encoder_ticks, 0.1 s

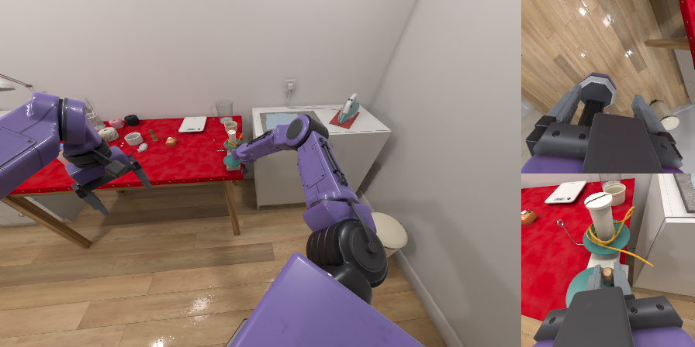R joints 113 47 18 71 20 25 -67, 685 -569 823, 74 -39 -54, -46 -89 1, 22. L joints 120 -6 69 50 91 113 -165, 549 -59 1044, 0 0 -100, 0 -100 0, 94. Torso joints 675. Camera 103 -63 1395, 46 -55 -69, -77 -64 0
3331,2587,2255,2861,2280,2334,1288,22,3408,1978,2834,2620,3079,3328,168,94,675

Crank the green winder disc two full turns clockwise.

3349,2609,2251,2893,2252,2347,1289,20,3409,1980,2835,2624,3079,3327,171,94,675
